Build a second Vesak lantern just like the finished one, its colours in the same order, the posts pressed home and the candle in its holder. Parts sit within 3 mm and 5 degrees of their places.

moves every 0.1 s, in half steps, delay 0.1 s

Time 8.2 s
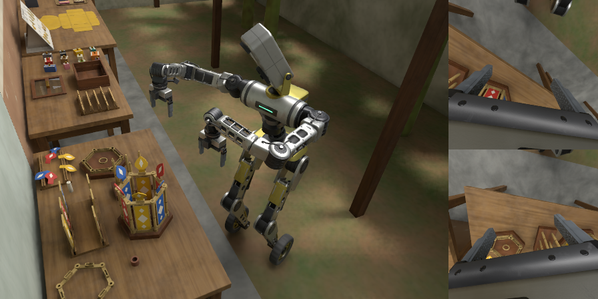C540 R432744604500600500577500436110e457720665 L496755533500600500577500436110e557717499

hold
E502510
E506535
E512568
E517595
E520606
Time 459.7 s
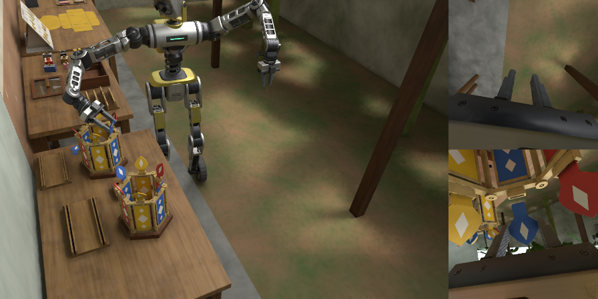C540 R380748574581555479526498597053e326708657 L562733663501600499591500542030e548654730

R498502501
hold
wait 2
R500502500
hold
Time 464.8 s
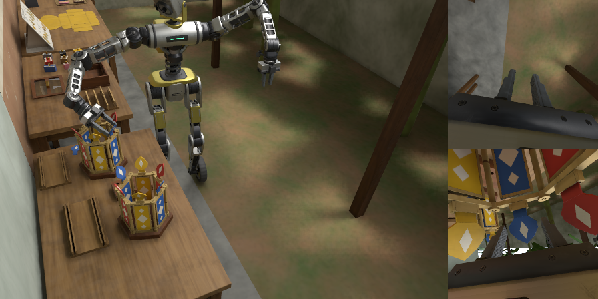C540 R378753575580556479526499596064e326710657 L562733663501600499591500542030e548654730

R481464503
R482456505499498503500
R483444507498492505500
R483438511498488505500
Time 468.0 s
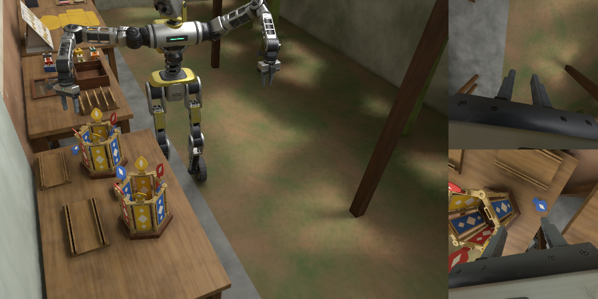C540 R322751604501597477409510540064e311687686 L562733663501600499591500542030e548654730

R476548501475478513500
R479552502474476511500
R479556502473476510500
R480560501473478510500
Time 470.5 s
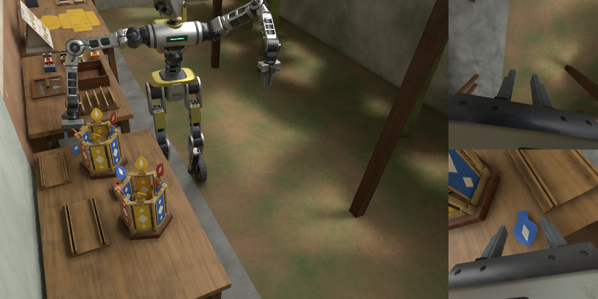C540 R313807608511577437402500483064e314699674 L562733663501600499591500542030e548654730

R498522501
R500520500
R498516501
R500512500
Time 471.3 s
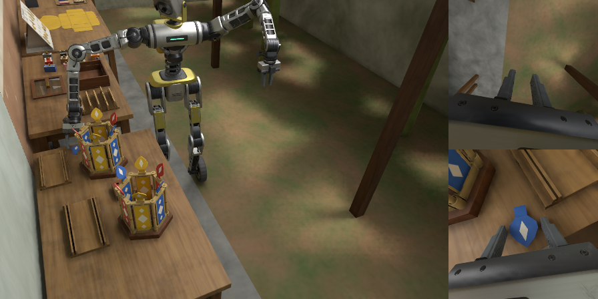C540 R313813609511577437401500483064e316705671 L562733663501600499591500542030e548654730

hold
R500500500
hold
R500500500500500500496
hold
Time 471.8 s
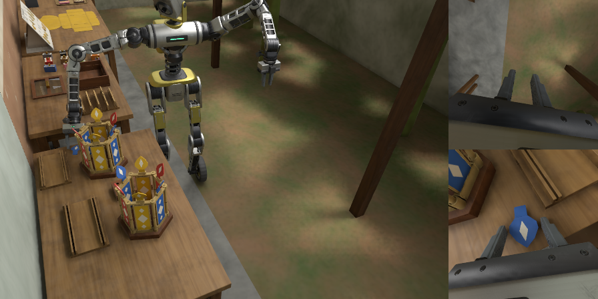C540 R313813608511576436402500483061e316705670 L562733663501600499591500542030e548654730

R500500500500500500496
hold
R500500500500500500496
hold
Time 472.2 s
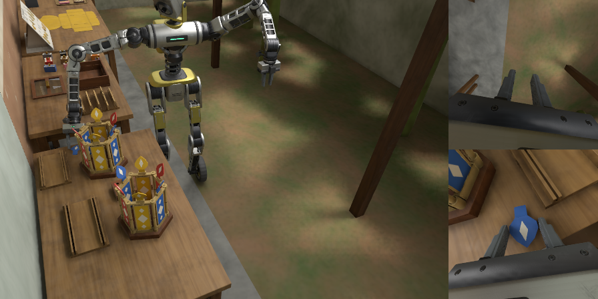C540 R313813608511576436402500483054e316705670 L562733663501600499591500542030e548654730

R500500500500500500496
hold
R500500500500500500496
R500500500500500500505
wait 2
R500496500
R500492500
R500486500
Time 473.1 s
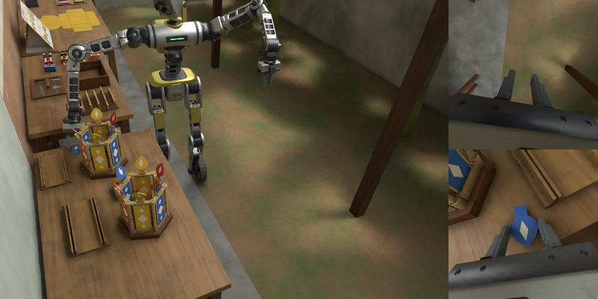C540 R313812609511576436402500483053e316705670 L562733663501600499591500542030e548654730

R502480499
R499470498500502500500
R496464502499502503500
R494456506497502504500
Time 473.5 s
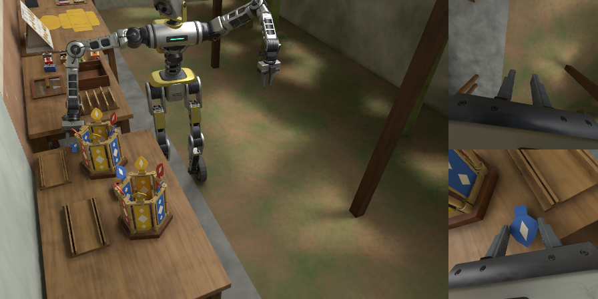C540 R313807608510576436401500484053e315701673 L562733663501600499591500542030e548654730

R489450506496504505500
R486442507497506506500
R484438508498504508500
R487434509501500511500
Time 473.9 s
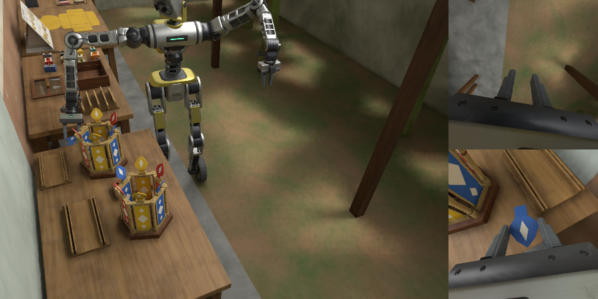C540 R310796610505575434401495487053e312693679 L562733663501600499591500542030e548654730

R487434509504498512500
R486436512508496511500
R486438512511492512500
R489438510514488513500
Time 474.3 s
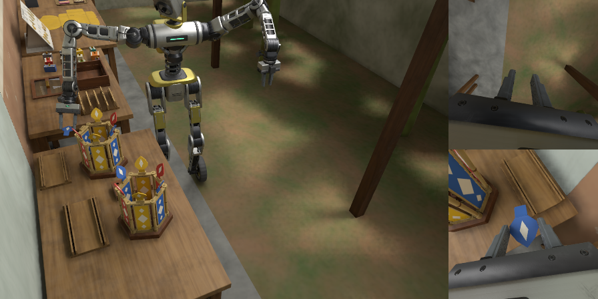C540 R307782612500578437402487485053e311682687 L562733663501600499591500542030e548654730

R491440509516486514500
R493444508519484515500e514450509
R494448506519484515500
R497450504516482514500
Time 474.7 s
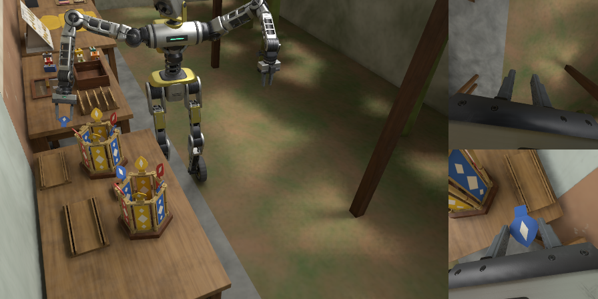C540 R305770614497585447406480472053e313670690 L562733663501600499591500542030e548654730

R499454503516482514500
R500456500516482514500
R502460499516482514500
R503462496516482514500e505488502
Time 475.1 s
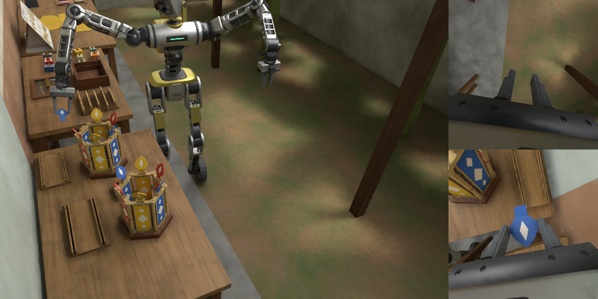C540 R305760614494590458413475457053e316664692 L562733663501600499591500542030e548654730

R504464495518482513500
R506464494517482516500
R510468493517482516500
R511470492516482514500
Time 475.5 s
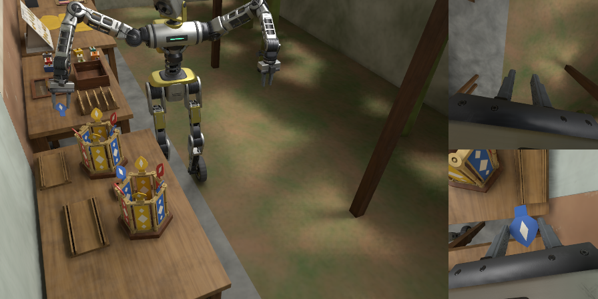C540 R306752614489594468423472443053e317661691 L562733663501600499591500542030e548654730

R511472490516482514500
R512472489516482514500
R514474488516482514500
R514476488516482517500
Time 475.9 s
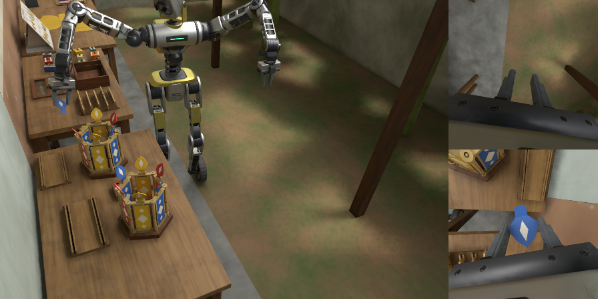C540 R309746611483596478434472430053e319659688 L562733663501600499591500542030e548654730

R515478485516482517500
R518480483517482516500
R520482483516484514500
R522486482515484515500
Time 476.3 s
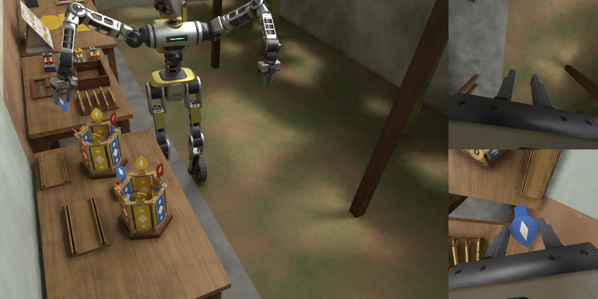C540 R312741608474596487448475419053e320659682 L562733663501600499591500542030e548654730

R524488481516484517500
R525490478517484516500
R527494474517484516500
R531500472517484516500
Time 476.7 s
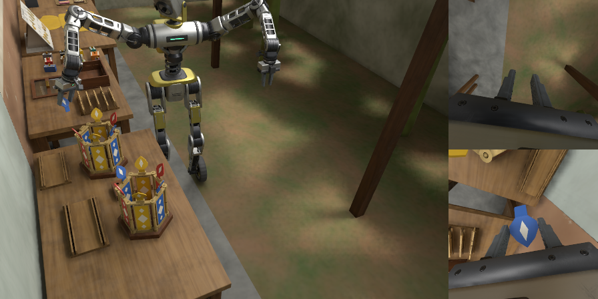C540 R317739604464593495460480410053e323660673 L562733663501600499591500542030e548654730

R533504469516486517500
R539508466516488514500
R542514464517492511500
R546518462516496509500
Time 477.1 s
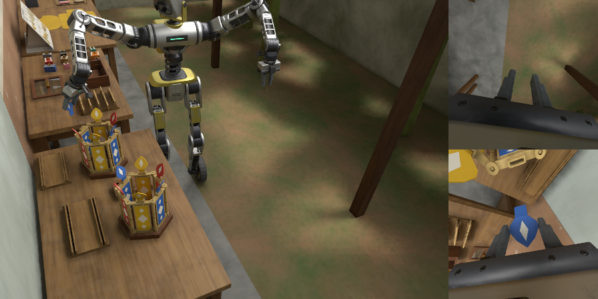C540 R325740597454589503471488405053e331660660 L562733663501600499591500542030e548654730

R547520464515500508500
R543520466514502504500
R535522472510502502500
R524522481504502500500
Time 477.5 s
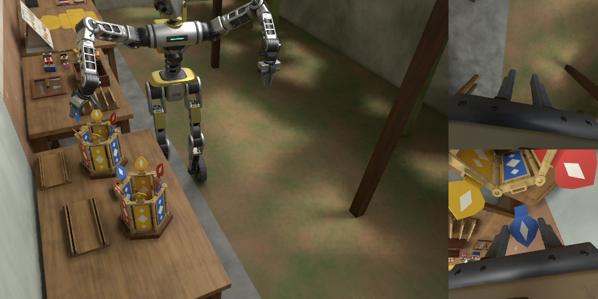C540 R334744590449585513471497404053e345663646 L562733663501600499591500542030e548654730

R514518488503502501500
R506514494
R504510498
R500506500
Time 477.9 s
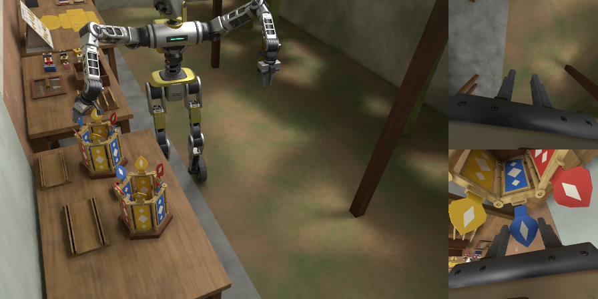C540 R337748588449585515470499405053e351667641 L562733663501600499591500542030e548654730

hold
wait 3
R500502500
hold
R500504500
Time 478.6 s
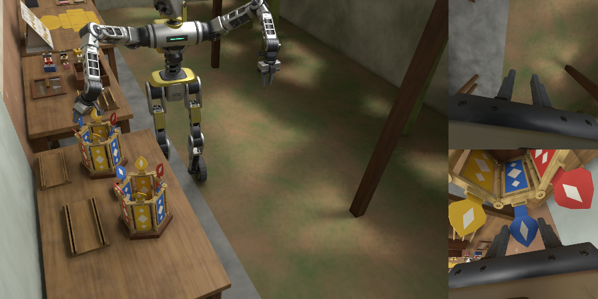C540 R337749588449585515470499405053e351667641 L562733663501600499591500542030e548654730

R500504500
R500504500
R500504500
R500504500
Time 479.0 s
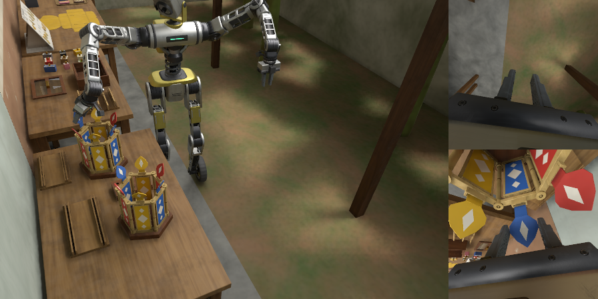C540 R337749588449585515470499405053e351667641 L562733663501600499591500542030e548654730

hold
hold
R501500502
hold
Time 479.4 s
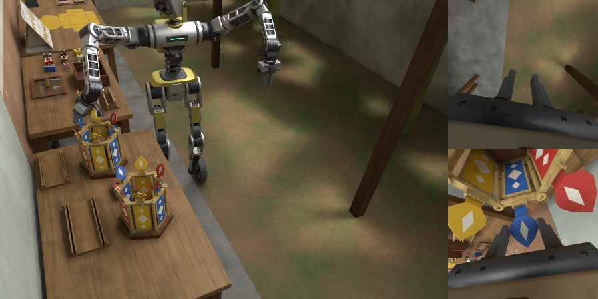C540 R337750588449585515470499405053e351668640 L562733663501600499591500542030e548654730

R500500500
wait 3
R500502500
hold
R500504500
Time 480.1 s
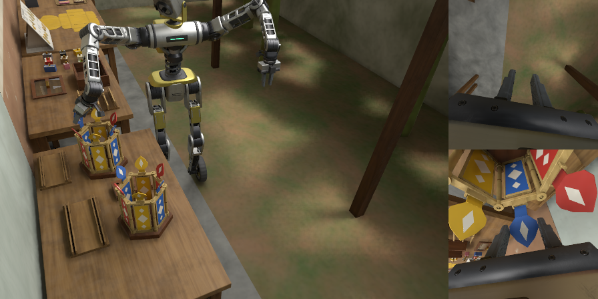C540 R337750588449585515470499405053e351668640 L562733663501600499591500542030e548654730

hold
R500502500
hold
R500502500
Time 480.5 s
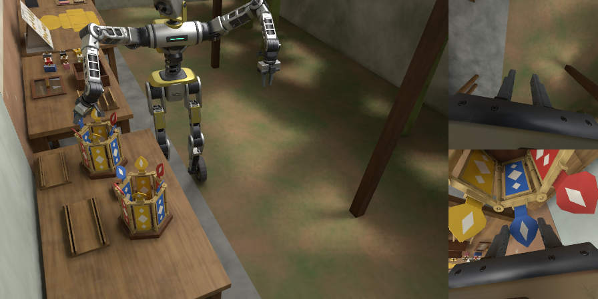C540 R337751588449585515470499405053e351668640 L562733663501600499591500542030e548654730

hold
hold
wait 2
R500502500
R500504500
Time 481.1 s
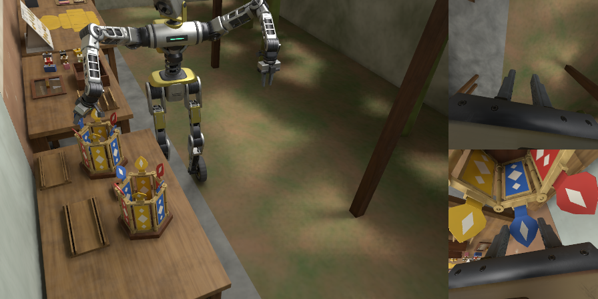C540 R337751588449585515470499405053e351668640 L562733663501600499591500542030e548654730

R500504500
R500504500
R500506500
R499508498
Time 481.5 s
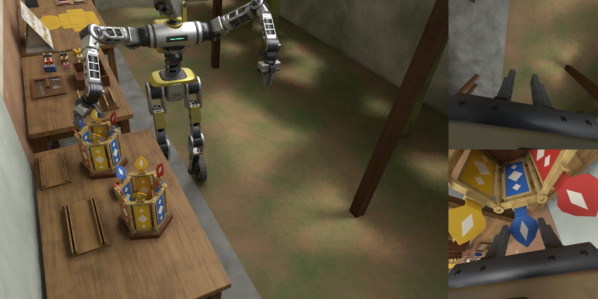C540 R337752588449585515470499405053e351668640 L562733663501600499591500542030e548654730

R499506498
R500506500
hold
R500504500
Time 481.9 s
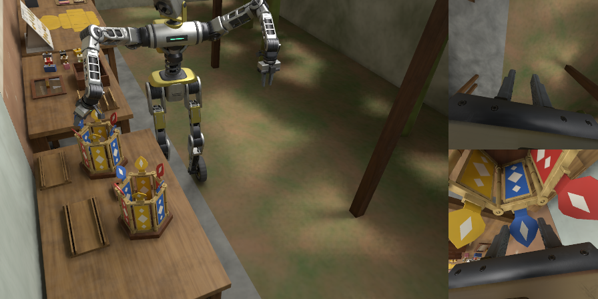C540 R337753588449585515470499405053e351669640 L562733663501600499591500542030e548654730

hold
hold
hold
hold
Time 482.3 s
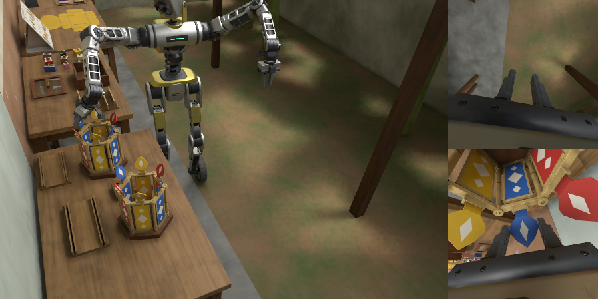C540 R337753588449585515470499405053e351669639 L562733663501600499591500542030e548654730

R500502500500500500514
R500502500500500500511
hold
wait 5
R502496499
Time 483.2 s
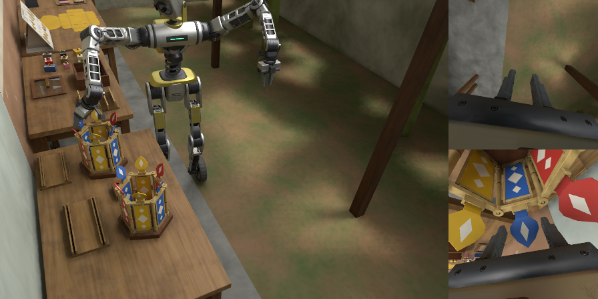C540 R337754588449585515470499405064e352670639 L562733663501600499591500542030e548654730

R504490498
R506482499
R510474497
R512466496
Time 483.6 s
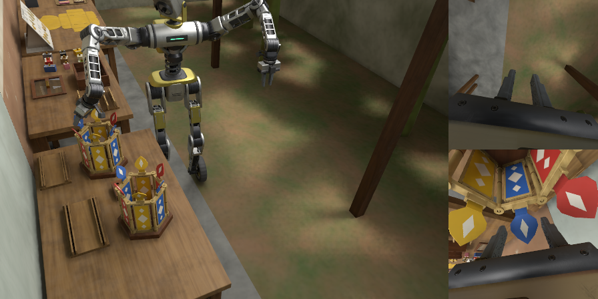C540 R338751587449585515470499405064e352669640 L562733663501600499591500542030e548654730

R513458495
R512452496
R512446498
R511442499501500497500
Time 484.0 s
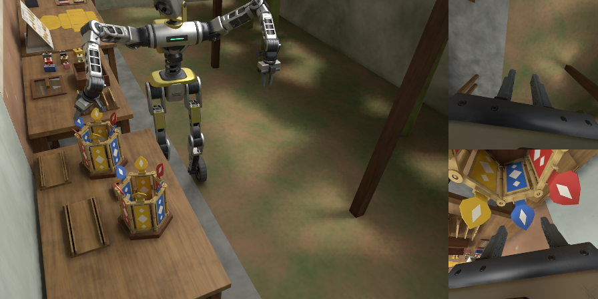C540 R341742586449585515470499405064e353665641 L562733663501600499591500542030e548654730

R511444499499500494505
R513452500495500487500
R514464504494500480506
R514474504494500476500
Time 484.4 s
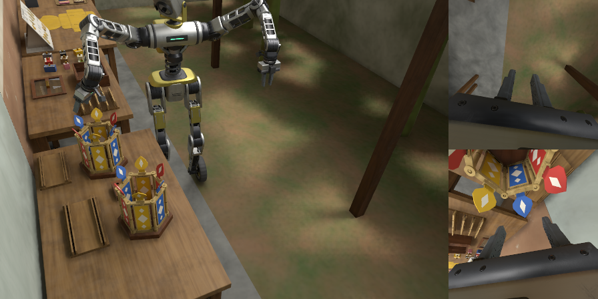C540 R344731586455589513470499405075e351659645 L562733663501600499591500542030e548654730

R514478504492500472506
R514480506491500471500
R514480506491500471506
R514478506491500471500
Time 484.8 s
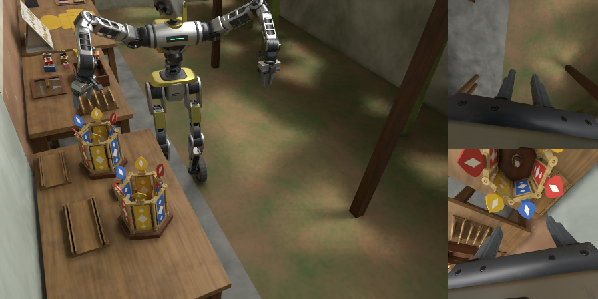C540 R346726588474596507470499405087e343658651 L562733663501600499591500542030e548654730

R514478506491500471505
R514478506491500471500
R514478504491500471506e459524526
R515478503491500471500
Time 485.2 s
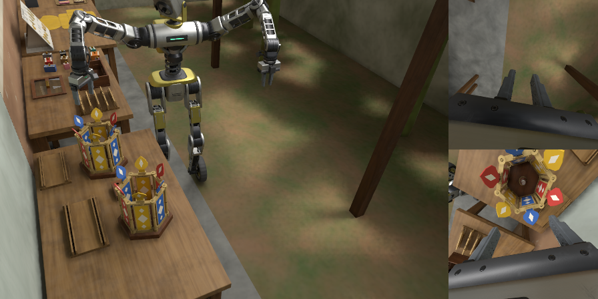C540 R349721589495600501470499405098e335660657 L562733663501600499591500542030e548654730

R514478506491500471506
R516476505491500471500
R514476506491500471506
R514478504492500472500
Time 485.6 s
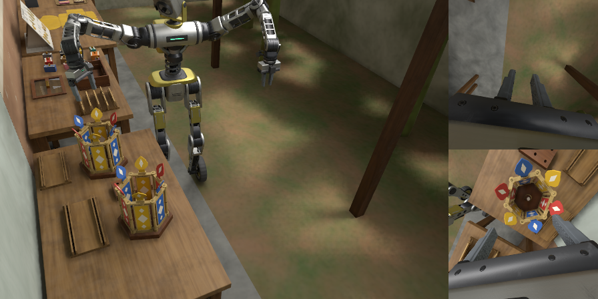C540 R353716590517598494470499405110e327665662 L562733663501600499591500542030e548654730

R512482505494500476500
R509486504496500484500
R505492502497500490500
R503496501
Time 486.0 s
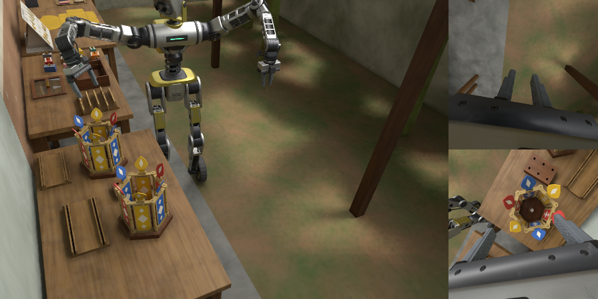C540 R355712591532594490470500405110e322670666 L562733663501600499591500542030e548654730

hold
R500500500
hold
hold
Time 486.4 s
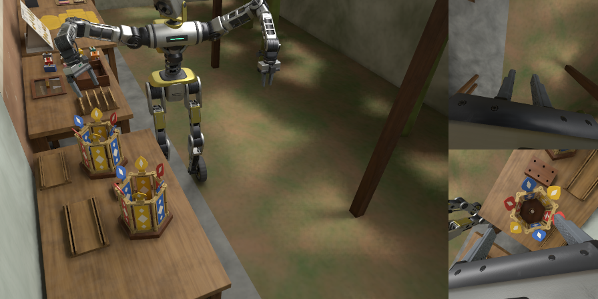C540 R355712591533594490470500405110e322671666 L562733663501600499591500542030e548654730

hold
hold
hold
hold
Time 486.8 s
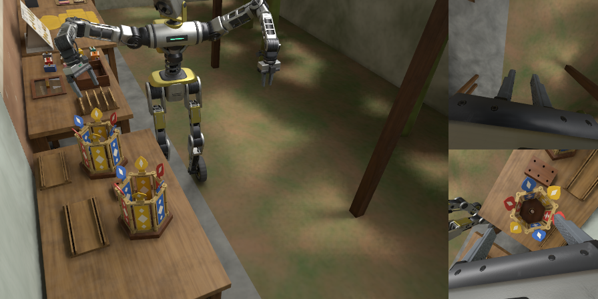C540 R355712591533594490470500405110e322671666 L562733663501600499591500542030e548654730

done
